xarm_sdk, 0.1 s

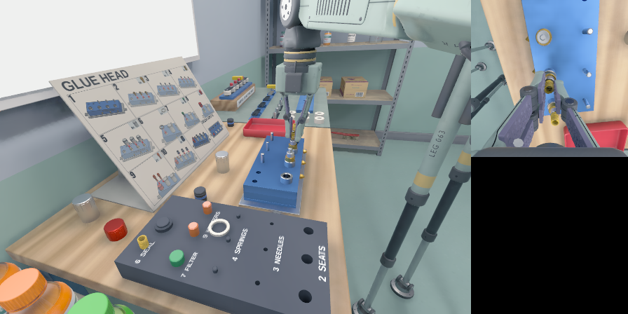R 495 -276 70, 0 0 -100, 61 -79 0, 11. Base. Camera 828 105 277, -37 -80 -48, -89 45 -6
arm.set_servo_cartesian([494.8, -275.7, 69.9, 179.9, 0.0, 37.8])
arm.set_gripper_position(79)
base.move(0.0, 0.0, 0.0)

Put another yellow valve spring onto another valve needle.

arm.set_servo_cartesian([494.8, -275.3, 66.9, 179.9, 0.0, 37.7])
arm.set_gripper_position(43)
